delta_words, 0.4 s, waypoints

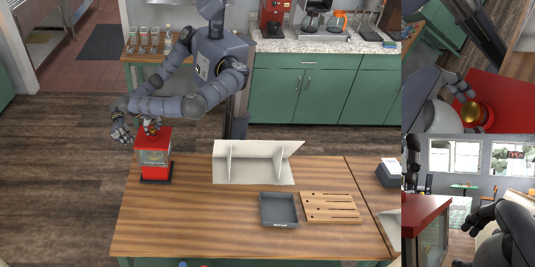R -338 1017 1122, 55 62 -56, -22 -53 -82, 41, tips 15 19 124, 24 75 125, 6 75 125, -10 40 66, -21 39 60. L -214 924 1101, 0 100 -1, -65 0 -76, 43, tips 15 -18 125, 24 -75 126, 6 -76 126, -10 -40 66, -22 -39 60. Base. Camera 2000, 1 65 76, 100 -1 0

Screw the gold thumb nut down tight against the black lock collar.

R right 0 open 1t500500500i500501500m500501500r500500500l500500500 L right 1 ccw 31 open 1t500500500i500500500r500500500l500500500 B500500500
